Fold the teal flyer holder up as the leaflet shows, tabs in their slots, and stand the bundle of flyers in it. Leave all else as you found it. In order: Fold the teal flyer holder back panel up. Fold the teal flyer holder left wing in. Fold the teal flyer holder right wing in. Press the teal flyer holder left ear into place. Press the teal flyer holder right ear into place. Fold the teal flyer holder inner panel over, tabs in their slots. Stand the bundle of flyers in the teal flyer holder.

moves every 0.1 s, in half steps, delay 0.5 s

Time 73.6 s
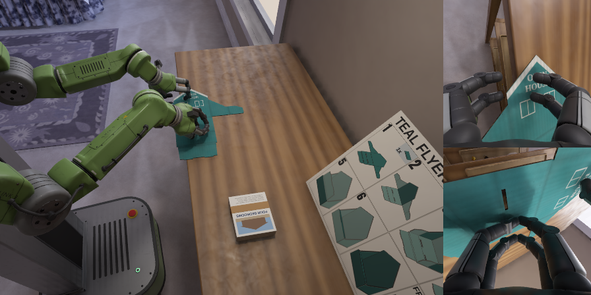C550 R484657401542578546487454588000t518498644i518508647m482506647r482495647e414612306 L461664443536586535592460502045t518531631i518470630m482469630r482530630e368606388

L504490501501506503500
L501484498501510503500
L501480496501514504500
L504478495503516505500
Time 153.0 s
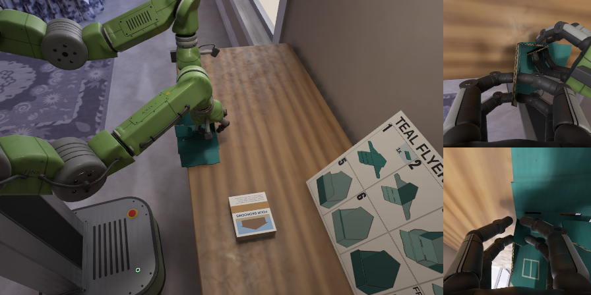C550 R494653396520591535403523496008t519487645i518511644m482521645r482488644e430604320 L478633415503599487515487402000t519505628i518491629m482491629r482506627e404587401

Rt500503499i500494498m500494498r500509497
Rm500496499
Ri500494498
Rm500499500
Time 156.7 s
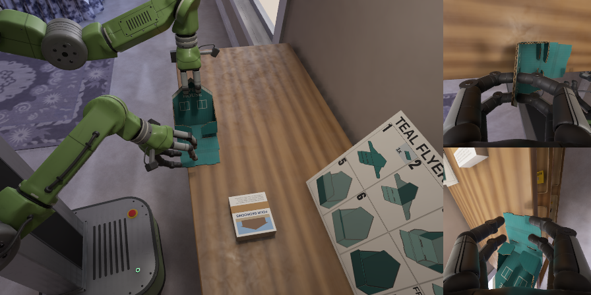C550 R473650360562577516422563503040t519472646i518528646m482528646r482472646e400607282 L478633415503599487515487402000t519505628i518491629m482491629r482506627e404587401

R500526500
R500524500
R502520501
R502512501
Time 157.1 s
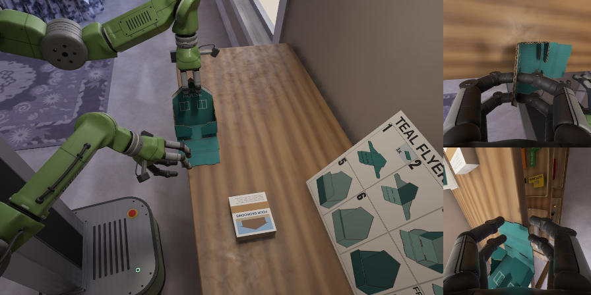C550 R470656359568572515427568504040t519472646i518528646m482528646r482472646e399607278 L478633415503599487515487402000t519505628i518491629m482491629r482506627e404587401

hold
hold
R498500499
L497508495
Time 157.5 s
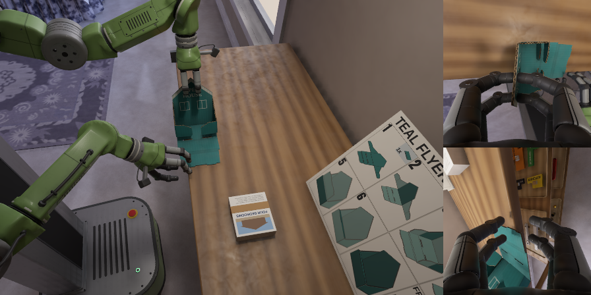C550 R471662359568572515427568505040t519472646i518528646m482528646r482472646e400608278 L478633415503599487515487402000t519505628i518491629m482491629r482506627e404587401

L498506493
L497506489
L499506485502500501500
L499506485
L499506485502500501500
L499506483
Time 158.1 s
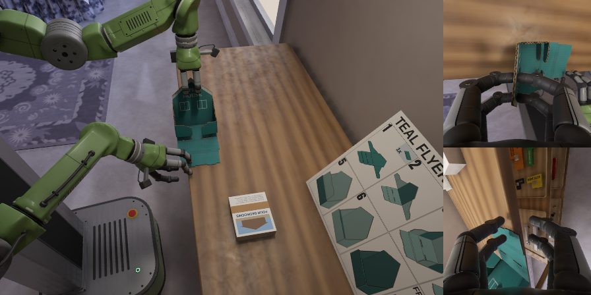C550 R471662359568572515427568505040t519472646i518528646m482528646r482472646e400608278 L478633415503599487515487402000t519505628i518491629m482491629r482506627e404587401

L500506481501500503500
L500506481
L499506483500500500500
L499506483500500500500
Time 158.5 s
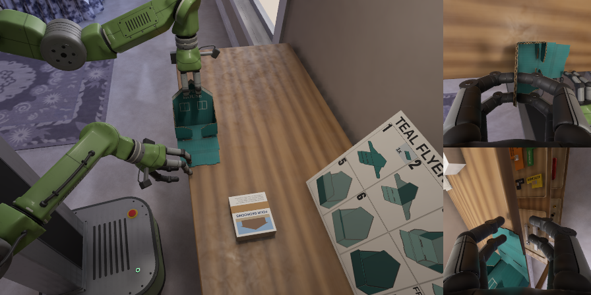C550 R471662359568572515427568505040t519472646i518528646m482528646r482472646e400608278 L478632412503599488515488402000t519505629i518491629m482491629r482506627e403587400

L499506485
L499506485500500500500
L498508487
L499506491
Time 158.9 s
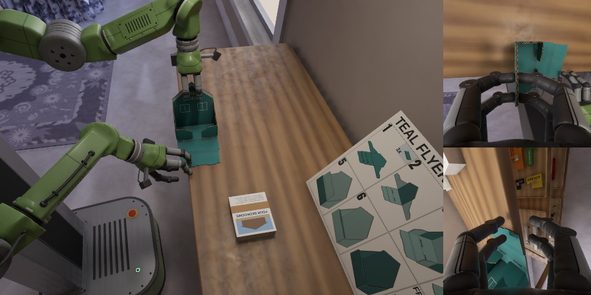C550 R471662359568572515427568505040t519472646i518528646m482528646r482472646e400608278 L479632409502599490515490402000t519505629i518491629m482491629r482507627e404587399

L497506495t499486487m500521485r500483489
hold
L498502499500500500500
hold
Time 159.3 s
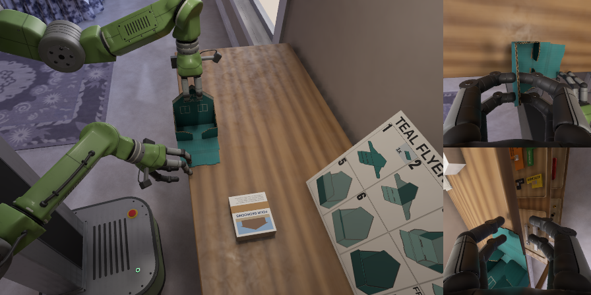C550 R471662359568572515427568505040t519472646i518528646m482528646r482472646e400608278 L479632406503600491515491402000t519505629i518491629m482491629r482507628e404587398

hold
L498504499
L499508497
hold
